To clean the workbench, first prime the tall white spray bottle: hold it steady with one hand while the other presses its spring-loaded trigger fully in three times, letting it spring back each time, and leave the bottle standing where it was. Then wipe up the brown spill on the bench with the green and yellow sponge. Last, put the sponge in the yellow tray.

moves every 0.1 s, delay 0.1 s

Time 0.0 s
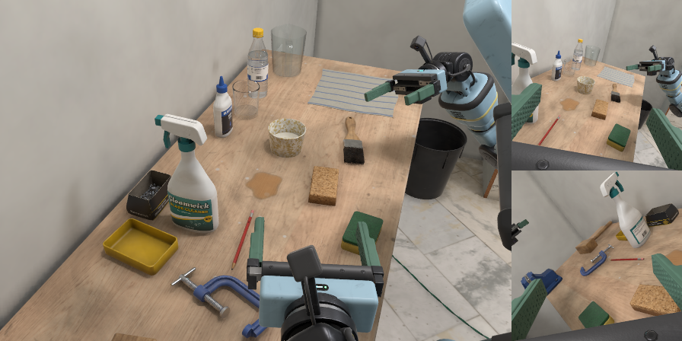C538 R571626469418509444451538578110e666680498 L516600347504508600600502495110e563634248

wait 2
L500500500
L499500501
L499500501501501499500
L499500502502501499500
L498501502502501499500
L497501503502501499500
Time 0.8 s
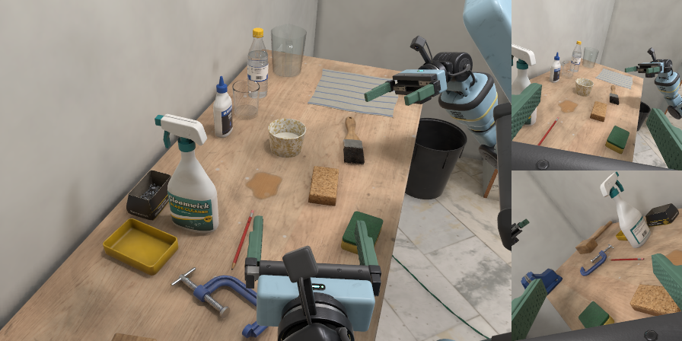C538 R571626469418509444451538578110e666680498 L515600348506506600600501494110e563634248

L497500504502502499500
L497500504502502499500
L497500505503502499500e494503504
L497501506503502499500e494502504
L496501507503503499500e493502505
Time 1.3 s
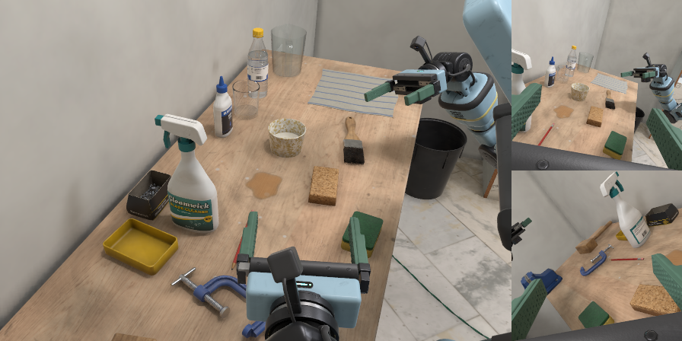C538 R571626469418509444451538578110e666680498 L514600350509502600600500491110e560635250

L496501508503503499500e493501505
L495501509503502498500e492498505
L495501510503503498500e492500505
L495501510503503499500e490499507
L495501511502503499500e491497506
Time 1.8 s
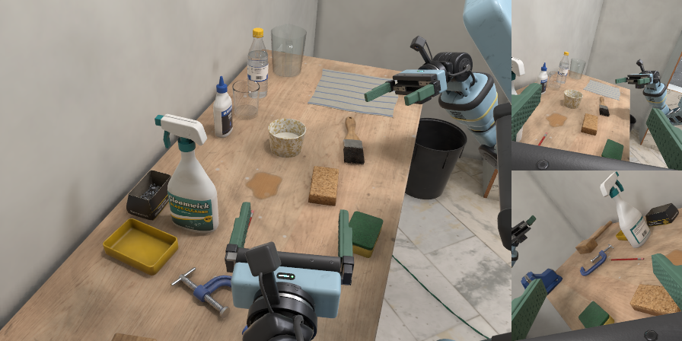C538 R571626469418509444451538578110e666680498 L511600355515496599599498485110e555636253

L496502512502502498500e491495506
L496501512502502499500e491496507
L495502513501503499500e490493507
L495502513501502499500e490491507
L494502513501502499500e490493508
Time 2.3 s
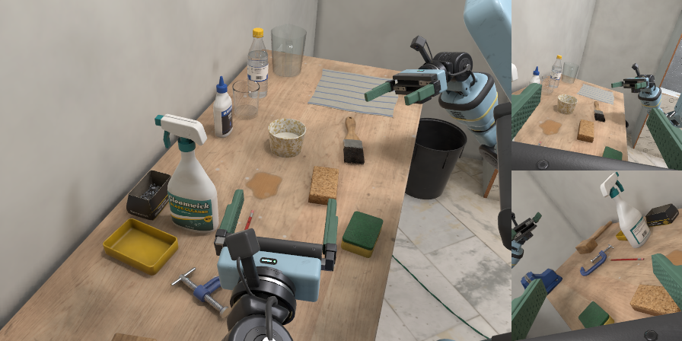C538 R571626469418509444451538578110e666680498 L508602361519492598598496480110e550633257

L495502513e491491507
L494502513499501500500e491488507
L494503512e492488507
L494502512e492487508
L493504511499500500500e493487507
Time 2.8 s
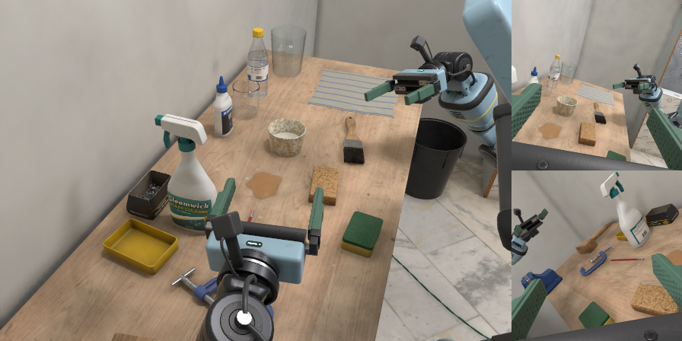C538 R571626469418509444451538578110e666680498 L505603368521492597598496478110e545628260

L493504509498500501500e494486506
L493503508498499501500e495486505
L492502507498498501500e497485503
L492503505497498501500e497485503
L491502503497498502500e498486503
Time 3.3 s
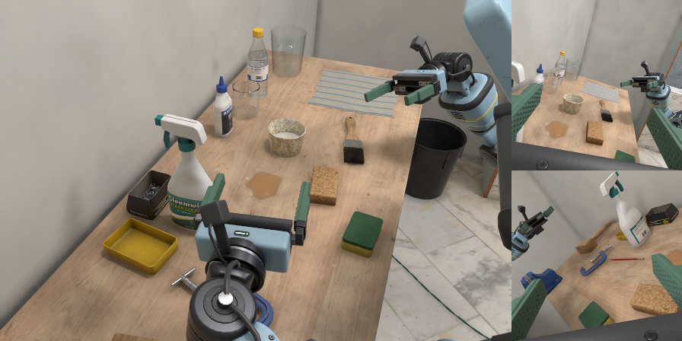C538 R571626469418509444451538578110e666680498 L501604373520495598598496480110e542621263

Re501499498 L491502502498497502500e499486503
L491502502498497502500e500486503
L491502501497497501500e500489502
L492501500498497501500e501488502
L492501498498498502500e501487502
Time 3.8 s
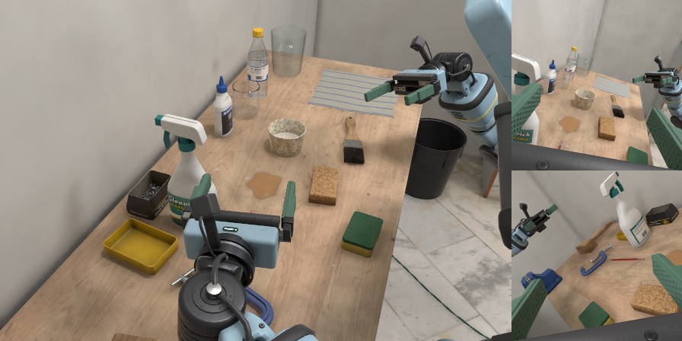C538 R571626469418509444451538578110e667680498 L496605373515500599599498485110e541614265

L492501498498498502500e501492501
L494499498498498502500e502491500
L494502498498498501500e502492500
L495500498499498501500e502493500
L496500499
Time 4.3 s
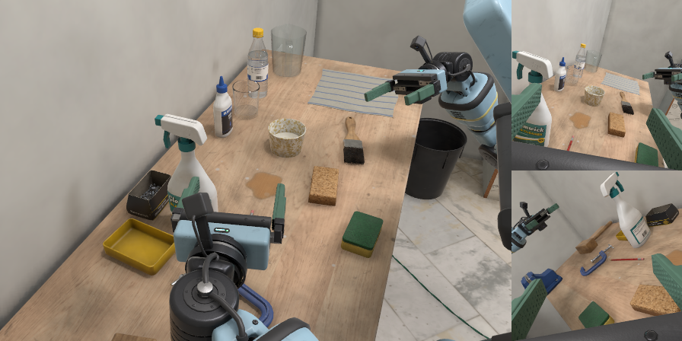C538 R571626469418509444451538578110e666680498 L492606372511504599599501488110e542608265

L497500499499499500500
hold
L500500499500499500500
hold
L500500500
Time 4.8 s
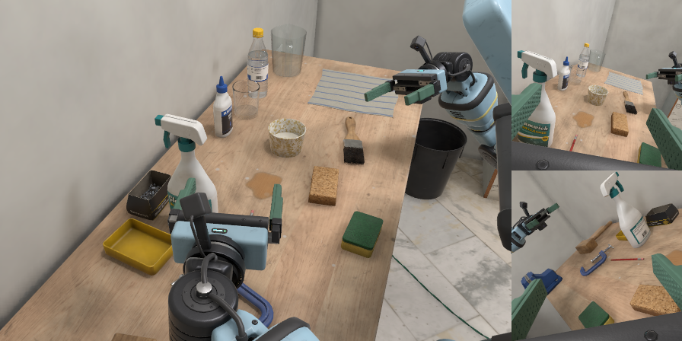C538 R571626469418509444451538578110e666680498 L492606372510504599600501490110e542607265

hold
L499500501
L496502504
L492504508500501500496
L485508515501501500500
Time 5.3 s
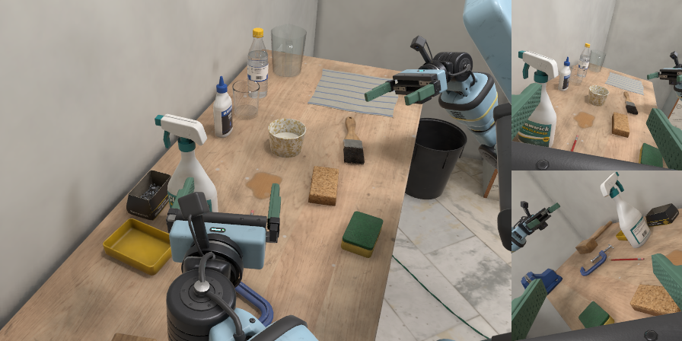C538 R571626469418509444451538578110e666680498 L490606373510504599600501490110e542607266

L479512523501502500495e480499527
L473515530501502500500e476499536
L468517534502502500496
L466518535502502499500
L466518535501501499497
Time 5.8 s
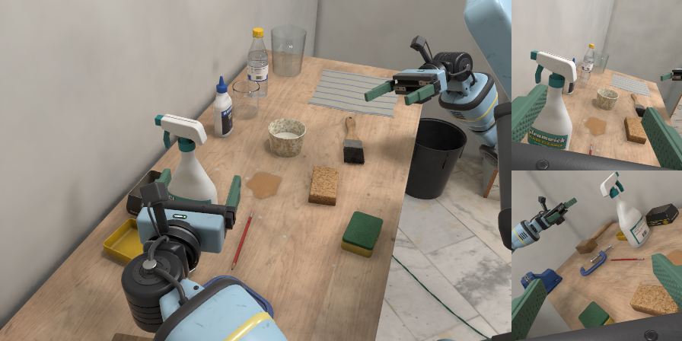C538 R571626469418509444451538578110e666680498 L476613387514502599599501486098e530608282

L470516532501501500500
L475513527501501500500
L481510520501501499500
L487506513
L494503506
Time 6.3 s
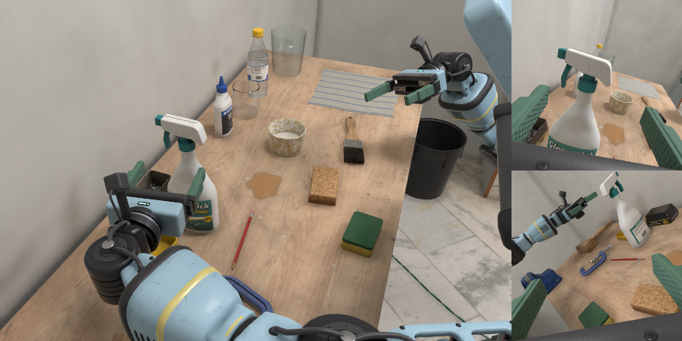C538 R571626469418509444451538578110e666680498 L462621401517501599599500483095e521615308

hold
L500500500
hold
L500501501500500500495
L501504505
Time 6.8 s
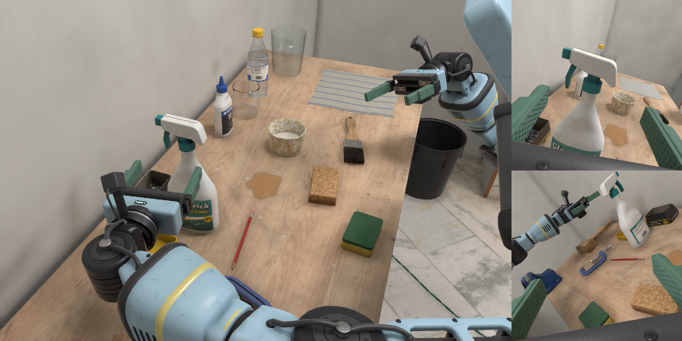C538 R571626469418509444451538578110e666680498 L462621402516500599599500484095e520617311

L501509511500500500489
L502517520e498505516
L503523528500500500492
L505523533
L506520534
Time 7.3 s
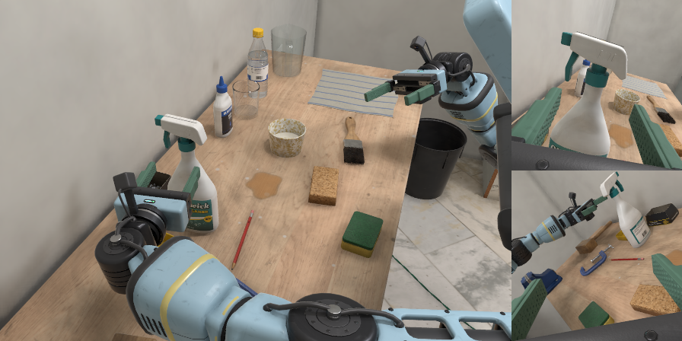C538 R571626469418509444451538578110e666680498 L463629412517500599599500483071e519619318

L505513533
L505507531
L505502529
L505500526501499500503
L504500520
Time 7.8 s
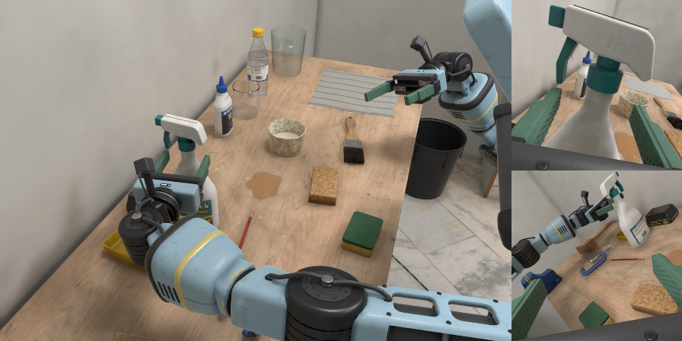C538 R571626469418509444451538578110e666680498 L465634429517500599599500483071e520625332

L502500513500500500495
L501500507
hold
hold
L500500499500500500460
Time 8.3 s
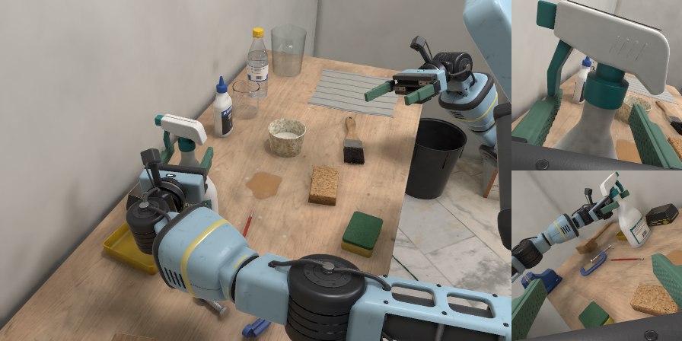C538 R571626469418509444451538578110e666680498 L466634434517500599599500483070e521626338

L500500500500500500460
L500500500500500500460
L500500500500500500460
hold
hold
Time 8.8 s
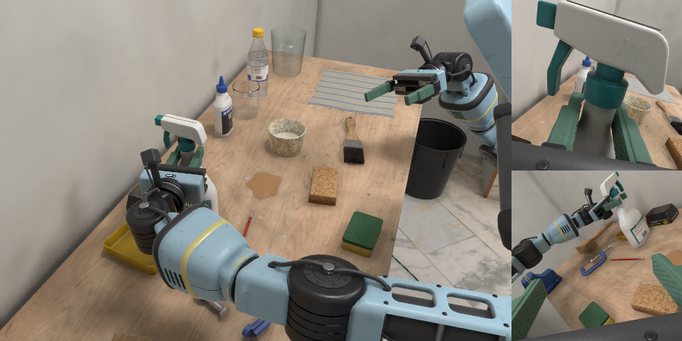C538 R571626469418509444451538578110e666680498 L466634434517500599599500483030e521626338

hold
hold
hold
hold
L499498500
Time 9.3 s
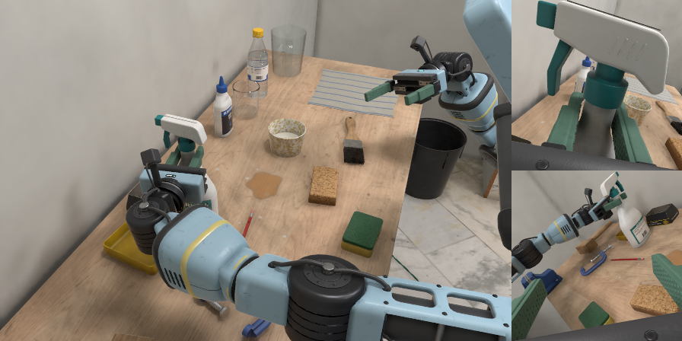C538 R571626469418509444451538578110e666680498 L466634434517500599599500483030e521626338

R499499500500500500492 L500494500
R496495500 L500486500
R492490499501500501477 L502476500
R486482497503499503500 L506467500500501501500
R479474496503498504462 L509460501e499476492
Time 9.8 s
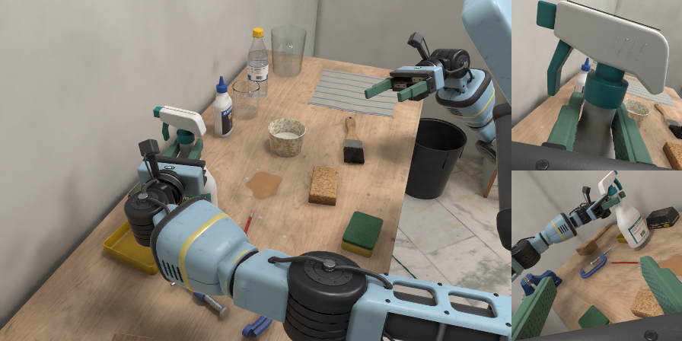C538 R568623468418509444450536579081e665677500 L467628434517501599599500483030e521623337

R472467496504498505500 L512454501501502500500e501472491
R468463496504499505460 L517454501501503500500e502470491
R467461496504499506470e458467519 L521457501501504500500
R466463496505498506470 L524461502501506500500
R463470495505498506500 L531474503500508500500
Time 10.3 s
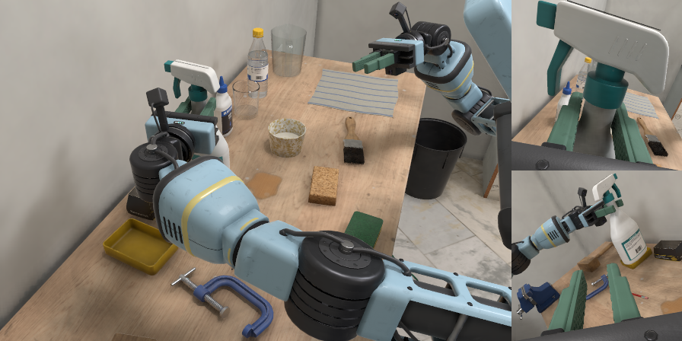C538 R552604466419506441444525579016e648661513 L475605435522500597597500478030e522609332

R459477495505498507492 L538480503501511501500
R456489494506497508500 L545493503500514500500
R453498493506497508500 L550501503500516500500e500495499
R452504491506497507500 L552506503500517500500e500498500
R455506489505498507500 L551506503501517500500e500501503
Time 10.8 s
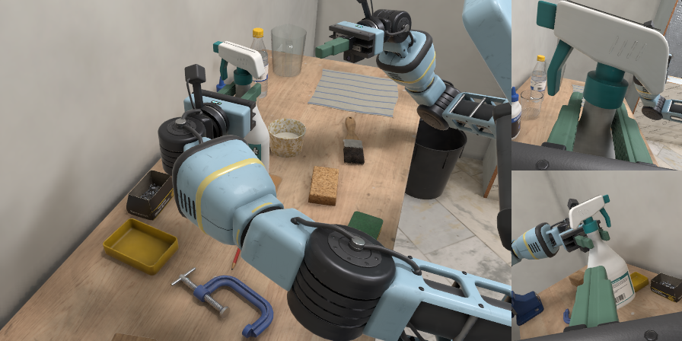C538 R528596462422502437437509577000e622655511 L498601437545500589589500455030e522603329

R461505487504499505500 L547505502501516500500e500502505
R469504487503499504500 L540505501500514500500e501500506
R480501490 L529503501500510501500
R488502492 L518502501500506501500
R495500496 L509499500
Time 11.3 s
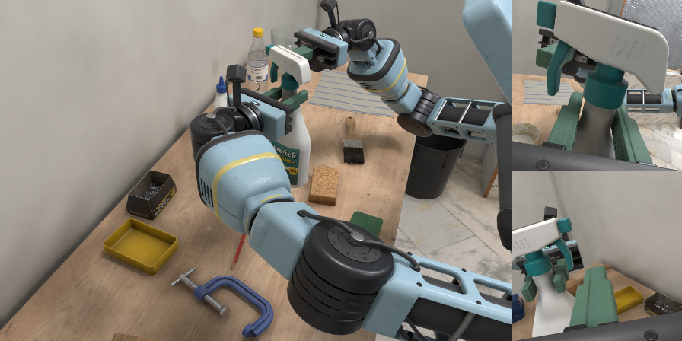C538 R512598456424500435435500576000e607655503 L518604439565500576576500435030e523604331

R499500498
hold
hold
R496500495 L501499500
R491500488
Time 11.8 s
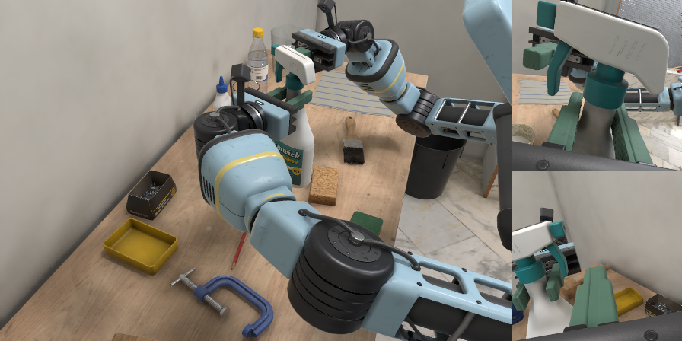C538 R511598455424500435435500576000e605655502 L520604439566501575575501434030e523604331

R486499481
R484499478
R489499479
R497500482
R505500485
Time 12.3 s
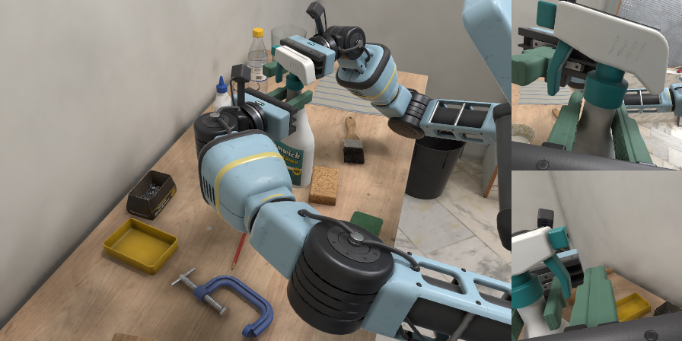C538 R505598444424500435435500576000e599654498 L520604439566501575575501434030e523604331

R509500486500499500500
R511500487
R511500486 L500498500500500499500
R510499487
R509499489
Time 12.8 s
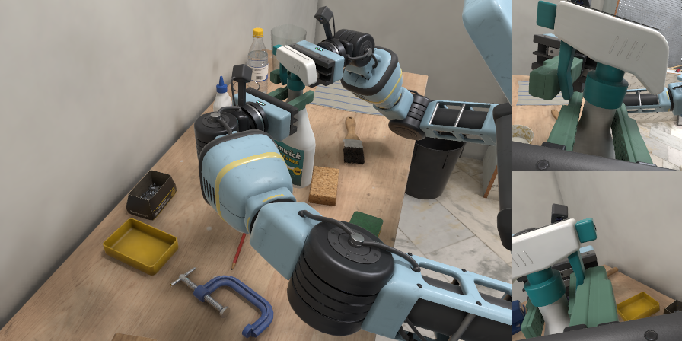C538 R509598439424500436436500576000e599655498 L520604438567500575575501433030e522604331

R507499491
hold
hold
R501499496
R497499501
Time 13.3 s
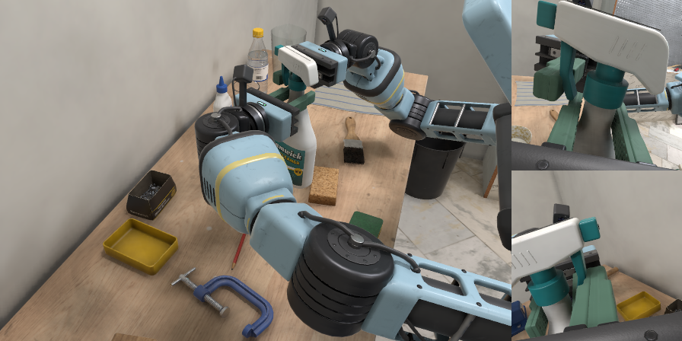C538 R509598438423500436436501577000e600655498 L521604438567500574574502433030e522604331

R493499508
R491499511
R494500508
hold
R502499498
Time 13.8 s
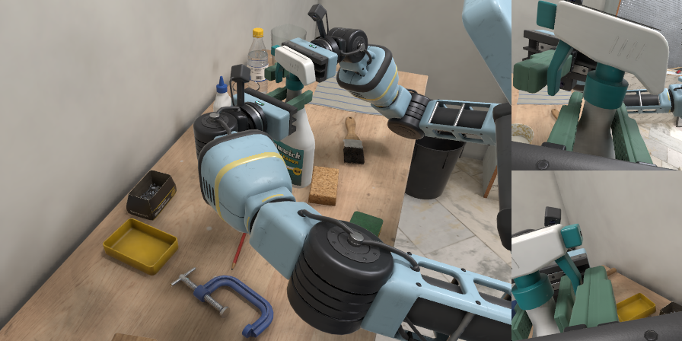C538 R505598442424500435435500576000e598654498 L520604439566500575575500434030e523604331

R506499493
R509500489
R511500487
R511499486
R509499488
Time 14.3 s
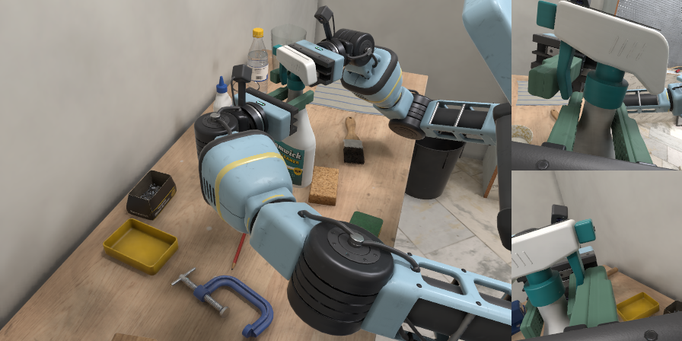C538 R509598439424500435435500576000e599655498 L520604438567500574574501433030e522604331

R507499490
hold
hold
hold
R501499496
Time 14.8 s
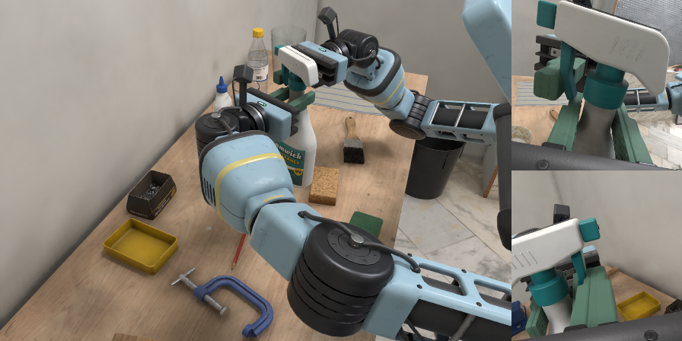C538 R510598438423500436436501577000e600655498 L521604438567500574574502433030e522604331

R497499501
R493499507
R491500511
R493500508
hold
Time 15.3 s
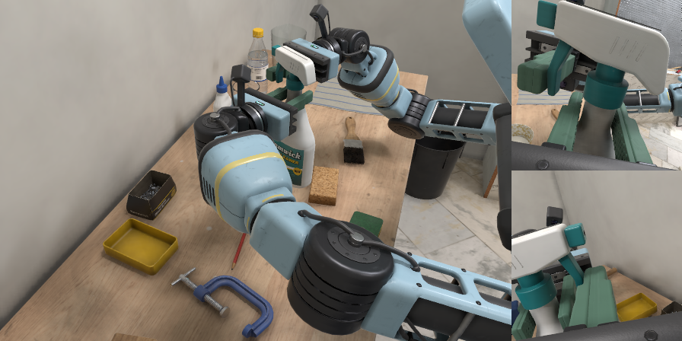C538 R506598442424500435435500576000e599654498 L520604439566500575575500434030e522604331

R502499498
R507499493
R509500489
R511500486
R510500486 L499499501
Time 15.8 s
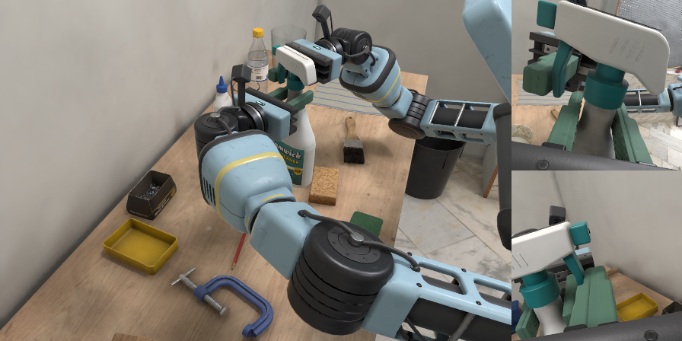C538 R508598440424500435435500576000e599654498 L520604438566500575575501434030e522604331

R509499488
R507499490
hold
hold
hold
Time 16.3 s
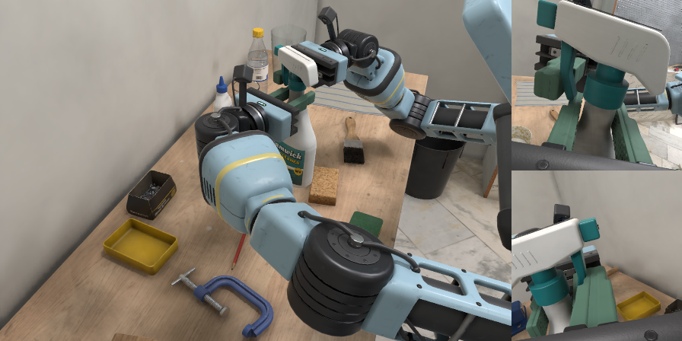C538 R510598438423500436436501577000e600655498 L521604438567500574574502433030e522604331

R501499496
R498499500
R493499507 L496499503
R489500513 L495499502499498499500
R493500517 L488499501499496499500
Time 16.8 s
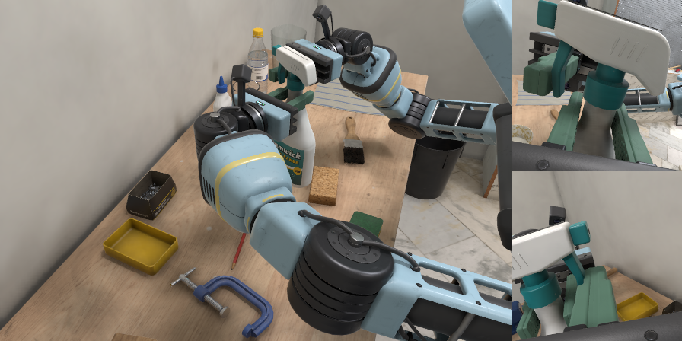C538 R507597441424500435435500576000e599654498 L520604438567500575575501433030e522604331

R502500521500500500514 L480499500500493499500
R517498524500501500509 L468500499500489500500
R530497526500500500538 L458499498500486500500
R539494529 L449499497500484499500e500501498
R542492530500500500540 L445500497500482499500e499501501
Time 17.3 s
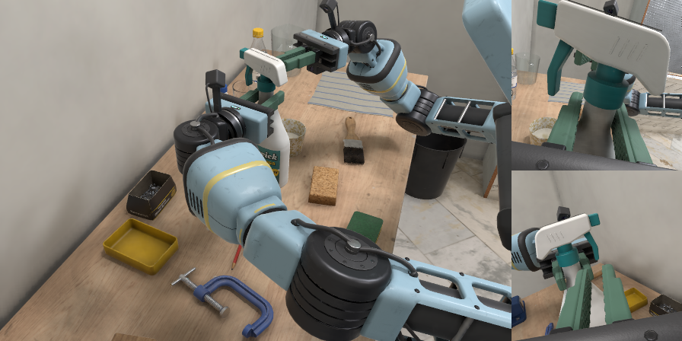C538 R514597453424500435435500576021e605654503 L504604438552500586586499448030e522605330

R542490528500500500540 L445502497500482499500e499504503
R539490525500499500540 L448505497499483499500
R530493519501499500533 L456514498499486499500
R520494513 L464518498500489499500
R510497506500500500500 L474527499500493499500
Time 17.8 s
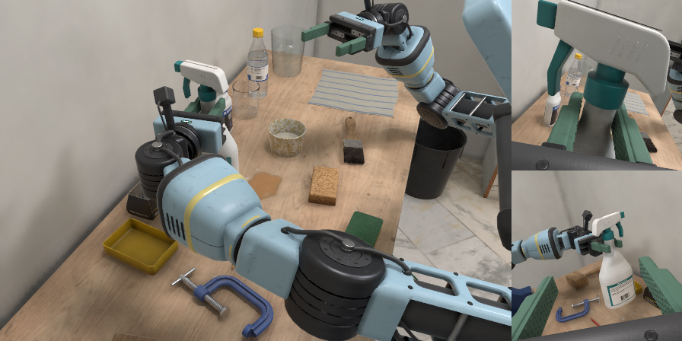C538 R533593467424500435435500576090e622654511 L476609436525501597597498475030e522609332

L481532498500495499500
L486532499
L489526499500498500500
L493518500
L496511500500499500500
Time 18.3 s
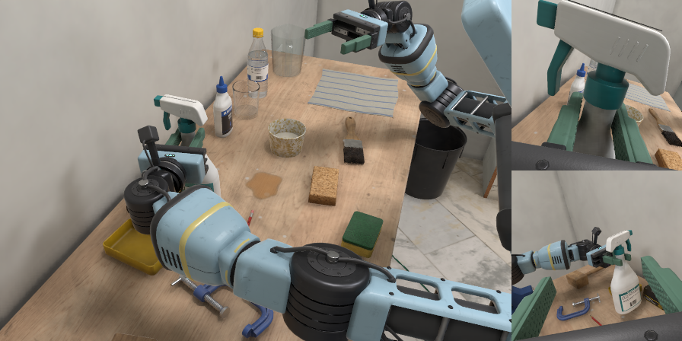C538 R534593468424500435435500576090e624654512 L467625435517501598598497483030e521620337

L499504500
hold
hold
hold
hold
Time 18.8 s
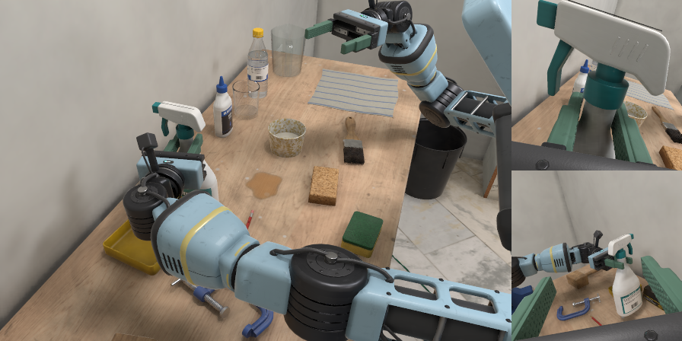C538 R534593468424500435435500576090e624654512 L466627435517501599599497483030e521622339

hold
hold
hold
L501503499
L501508498
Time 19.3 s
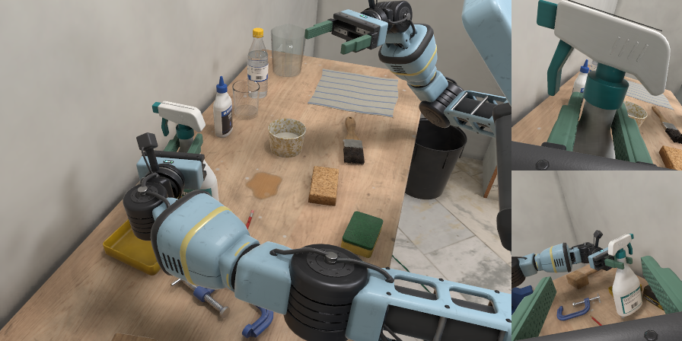C538 R534593468424500435435500576090e624654512 L466627435517501599599497483030e521622339

L501513498
L501512499
L501510499
L501505500
hold
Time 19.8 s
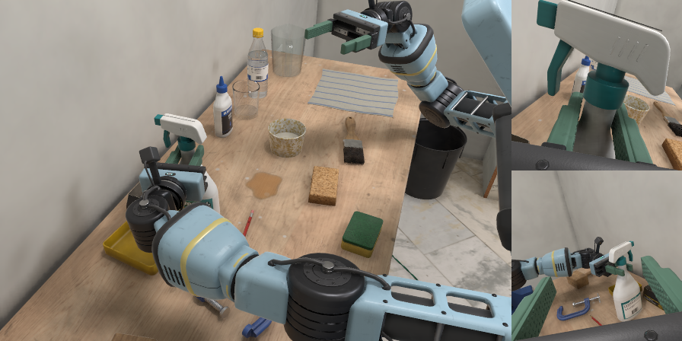C538 R534593468424500435435500576090e624654512 L466634434517501599599497483030e521625338

hold
hold
L500499500
hold
hold
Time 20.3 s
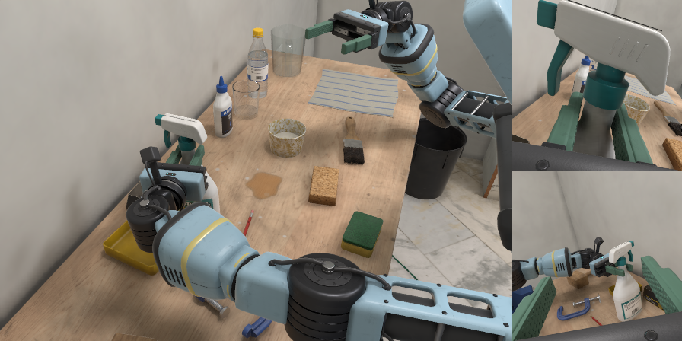C538 R534593468424500435435500576090e624654512 L466634434517501599599497483030e521625338

hold
L500500500500500500518
hold
hold
hold
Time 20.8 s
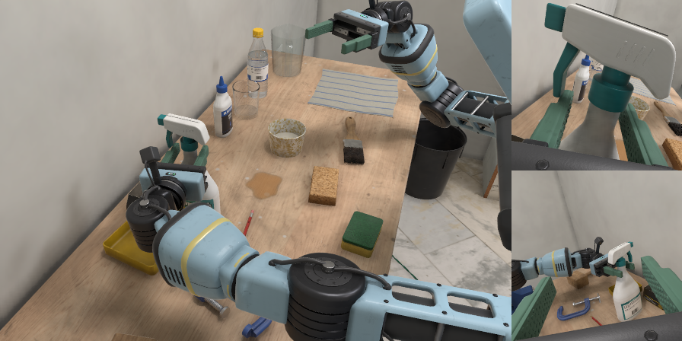C538 R534593468424500435435500576090e624654512 L466633434517501599599497483048e521625338

hold
L500501497
L499501493
L497500485
L496498478
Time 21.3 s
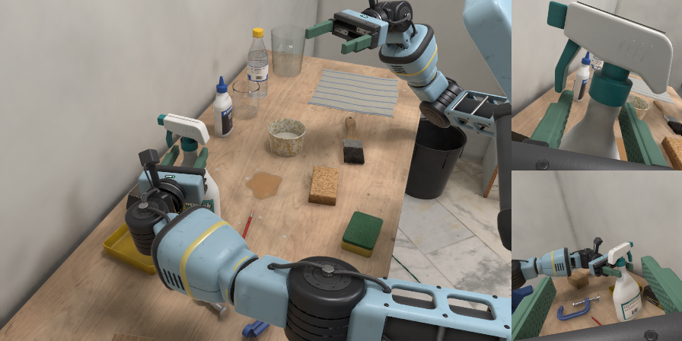C538 R534593468424500435435500576090e624654512 L466634432517501599599497483048e521625337

L495497469
L496497463500500500505
L503500464498501501500
L513503470495502502500
L526508480492503503500e503480462
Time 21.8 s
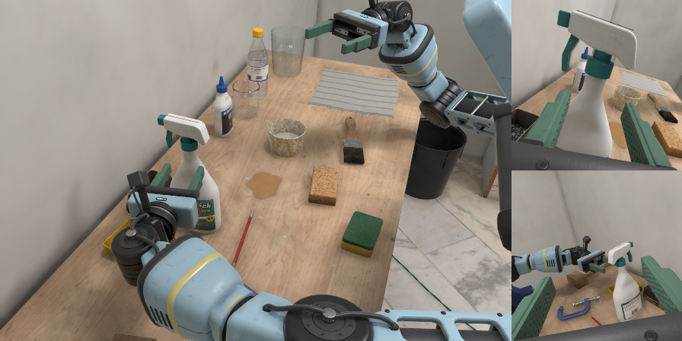C538 R534593468424500435435500576090e624654512 L466633415517503598598498483053e519623320

L537512489489504504506e505477466
L545515495487504504500
L548517498487504505505
L549517499487505505500
L550517499486505505505e508472489
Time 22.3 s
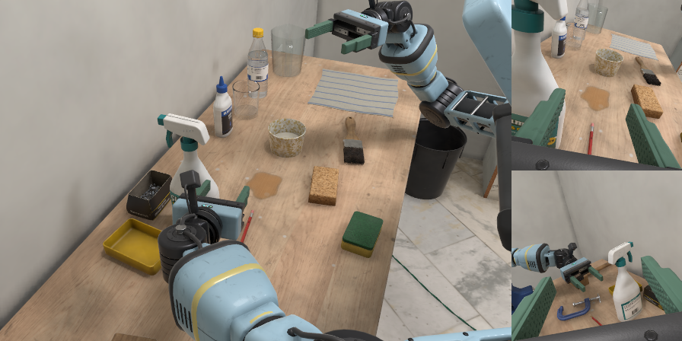C538 R534593468424500435435500576090e624654512 L488641411522525594597501477064e522613302

L549517499486505505500
L549517498486505505505
L549518498486505505500
L549517498486505505504
L549517498486505505500e507476509
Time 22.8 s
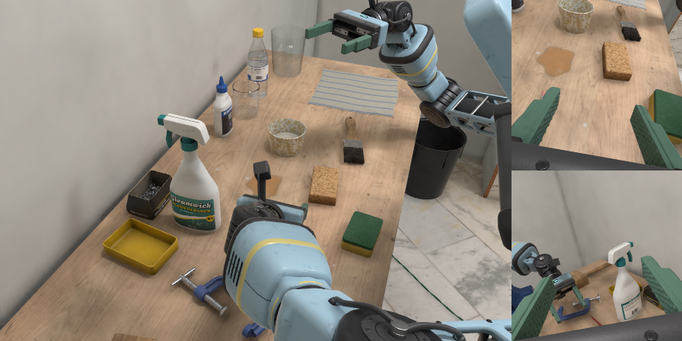C538 R534593468424500435435500576090e624654512 L515650411526550582595502468078e526598299

L549516498486505505505e506480512
L548516499486505505500e506479517
L547516498486505505503e508475523
L544514498488504504500e509475525
L538512498490503504500e509478524
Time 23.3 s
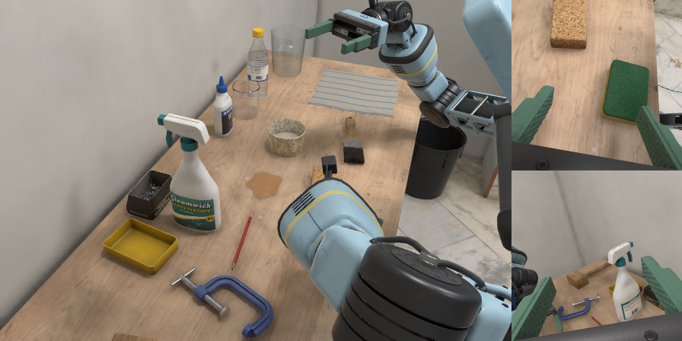C538 R534593468424500435435500576090e624654512 L541659411527571564591502459086e530586307

L528509498492503503500e507485519
L518506498494502501500e505491514
L509503499
L503501500499500500505
hold
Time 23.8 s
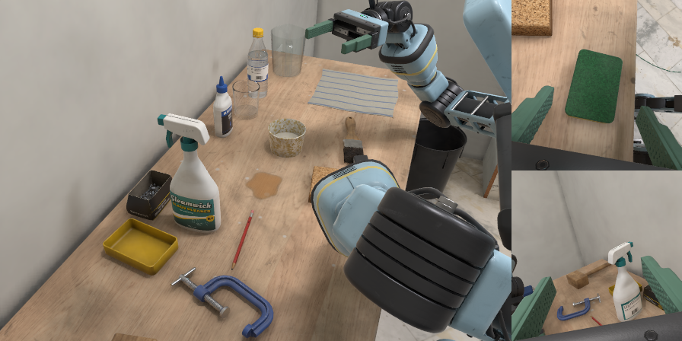C538 R534593468424500435435500576090e624654512 L552663410527579556590500456086e534578316

L500500500500500500497
L500500500
hold
hold
hold
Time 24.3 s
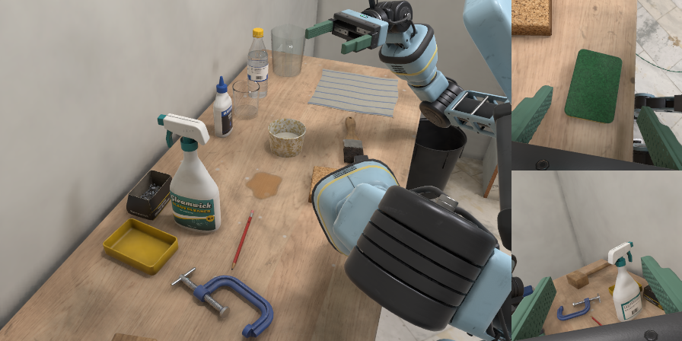C538 R534593468424500435435500576090e624654512 L552663410527579555590500456088e534578316

hold
L499500501
L499501501
L500501500
hold
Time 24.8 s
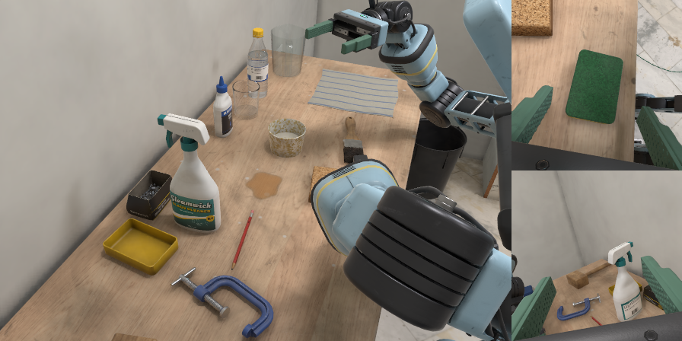C538 R534593468424500435435500576090e624654512 L552663411527579555590500456088e534578316

hold
L501505503e497504504
L503512506e494509509
L505520511
L507524514
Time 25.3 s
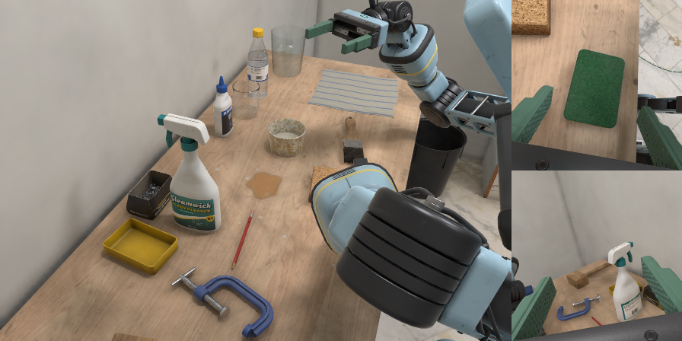C538 R534593468424500435435500576090e624654512 L552666412527579555590500456088e532580318

L508524514
L507521513
L505515510
L503510507
L501505503
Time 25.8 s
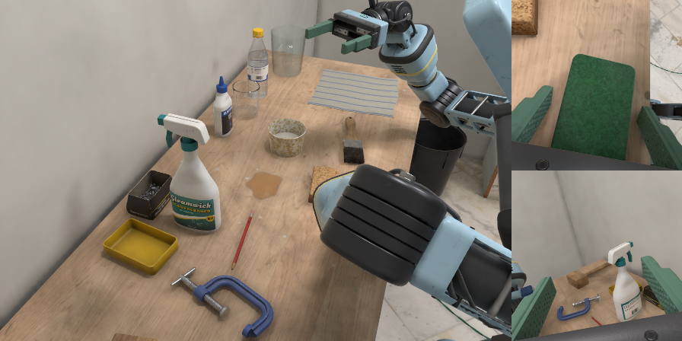C538 R534593468424500435435500576090e624654512 L556677419527579555590500456088e531584331

L501502501
hold
L500500500500501500460
L500499500500501500460
L500500500500500500460
